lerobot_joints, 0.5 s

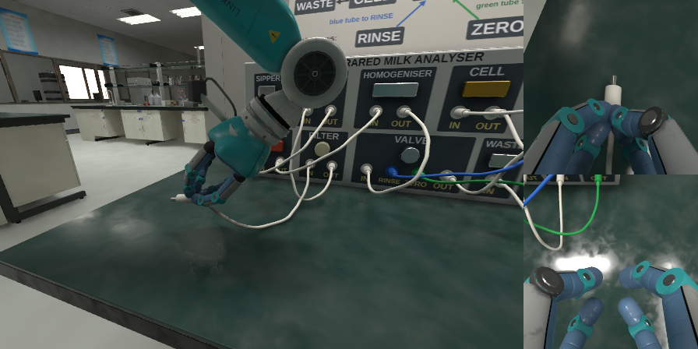R joints 78 102 -58 131 -97 69 9, 449 -368 225, 57 0 -82, -57 -71 -40, 22, tips 0 -18 123, 18 0 123, 0 18 123, -18 0 123. L joints 113 29 -117 96 -70 95 133, 409 213 72, -14 69 -71, 59 63 50, 0, tips 0 4 122, 6 0 124, 0 -9 122, -10 0 123. Torso joints 345. Base. Head 19 19. Camera 166 30 197, 89 31 -33, 33 -95 0
{"right_j1.pos": 78.3, "right_j2.pos": 101.5, "right_j3.pos": -57.7, "right_j4.pos": 130.7, "right_j5.pos": -96.6, "right_j6.pos": 68.8, "right_j7.pos": 9.5, "right_grip.pos": 18, "right_thumb_x.pos": 0.0, "right_thumb_y.pos": -17.8, "right_thumb_z.pos": 123.1, "right_index_x.pos": 18.0, "right_index_y.pos": 0.0, "right_index_z.pos": 122.8, "right_middle_x.pos": 0.0, "right_middle_y.pos": 17.8, "right_middle_z.pos": 123.0, "right_ring_x.pos": -17.9, "right_ring_y.pos": 0.0, "right_ring_z.pos": 123.1, "left_j1.pos": 112.9, "left_j2.pos": 28.7, "left_j3.pos": -116.9, "left_j4.pos": 96.1, "left_j5.pos": -69.8, "left_j6.pos": 94.7, "left_j7.pos": 132.5, "left_grip.pos": 0, "left_thumb_x.pos": 0.0, "left_thumb_y.pos": 3.7, "left_thumb_z.pos": 122.3, "left_index_x.pos": 6.4, "left_index_y.pos": 0.0, "left_index_z.pos": 124.0, "left_middle_x.pos": 0.0, "left_middle_y.pos": -9.4, "left_middle_z.pos": 122.3, "left_ring_x.pos": -10.1, "left_ring_y.pos": 0.0, "left_ring_z.pos": 122.6, "t1.pos": 344.6, "forward.pos": 0.0, "left.pos": 0.0, "turn_left.pos": 0.0, "pan.pos": 19.0, "tilt.pos": 18.9}

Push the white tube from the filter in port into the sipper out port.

{"right_j1.pos": 78.3, "right_j2.pos": 101.5, "right_j3.pos": -57.7, "right_j4.pos": 130.7, "right_j5.pos": -96.6, "right_j6.pos": 68.8, "right_j7.pos": 9.5, "right_grip.pos": 18, "right_thumb_x.pos": 0.0, "right_thumb_y.pos": -17.8, "right_thumb_z.pos": 123.1, "right_index_x.pos": 18.1, "right_index_y.pos": 0.0, "right_index_z.pos": 122.8, "right_middle_x.pos": 0.0, "right_middle_y.pos": 17.7, "right_middle_z.pos": 123.0, "right_ring_x.pos": -17.6, "right_ring_y.pos": 0.0, "right_ring_z.pos": 123.0, "left_j1.pos": 113.3, "left_j2.pos": 28.7, "left_j3.pos": -116.7, "left_j4.pos": 95.8, "left_j5.pos": -70.4, "left_j6.pos": 94.8, "left_j7.pos": 131.2, "left_grip.pos": 0, "left_thumb_x.pos": 0.0, "left_thumb_y.pos": -12.0, "left_thumb_z.pos": 111.7, "left_index_x.pos": -20.2, "left_index_y.pos": 0.0, "left_index_z.pos": 104.5, "left_middle_x.pos": 0.0, "left_middle_y.pos": 13.1, "left_middle_z.pos": 106.7, "left_ring_x.pos": 13.5, "left_ring_y.pos": 0.0, "left_ring_z.pos": 107.1, "t1.pos": 344.6, "forward.pos": 0.0, "left.pos": 0.0, "turn_left.pos": 0.0, "pan.pos": 19.0, "tilt.pos": 18.9}
